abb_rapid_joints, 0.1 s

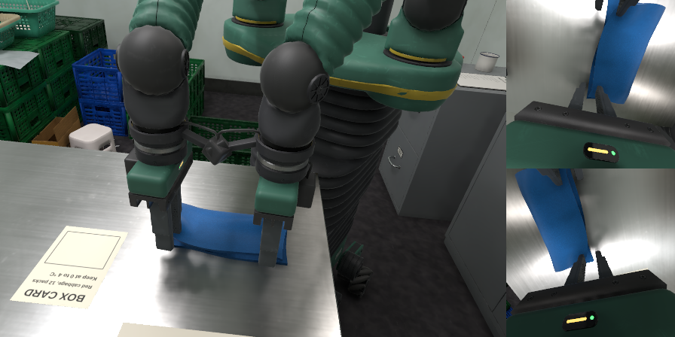R joints -16 70 18 51 -19 63 -85, 595 30 26, -3 -2 -100, 89 45 -4, 24. L joints 8 50 15 95 -17 40 -48, 525 164 26, -3 -2 -100, -89 -45 4, 24. Torso joints 617. Camera 863 339 407, -71 -45 -54, -58 81 8
T_ROB_R: MoveAbsJ [-15.5,70.2,18.0,51.1,-19.3,63.2,-85.1], vmax, fine, tool0;
T_ROB_R: g_MoveTo 24.3;
T_ROB_L: MoveAbsJ [7.9,49.7,15.4,94.5,-16.6,39.6,-47.9], vmax, fine, tool0;
T_ROB_L: g_MoveTo 24.2;
Set_torso [616.7];

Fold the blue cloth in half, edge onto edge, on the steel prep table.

T_ROB_R: MoveAbsJ [-15.4,68.8,18.0,51.8,-19.3,63.7,-85.0], vmax, fine, tool0;
T_ROB_L: MoveAbsJ [8.1,48.2,15.8,95.0,-16.4,40.3,-48.0], vmax, fine, tool0;
